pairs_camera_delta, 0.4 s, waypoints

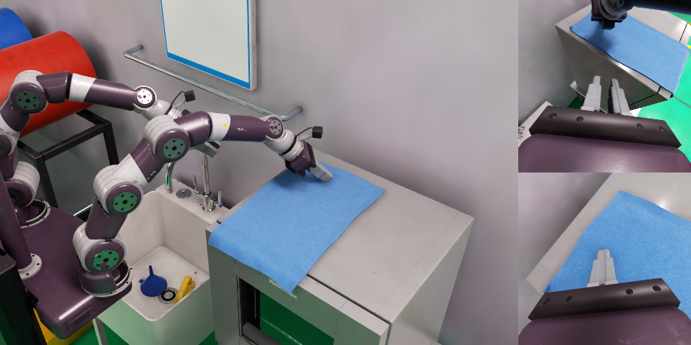R 182 10 1451, 72 54 44, 5 59 -80, 0. L -124 -65 1434, 80 56 20, -20 58 -79, 18. Camera 2308, -1 -81 -59

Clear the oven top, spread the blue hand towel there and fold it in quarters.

R: position x=+3 y=+1 z=+4 rotation rx=+0.0 ry=+0.1 rz=+0.2 grip=+1 | L: position x=+1 y=+0 z=+0 rotation rx=+0.0 ry=+0.0 rz=+0.1
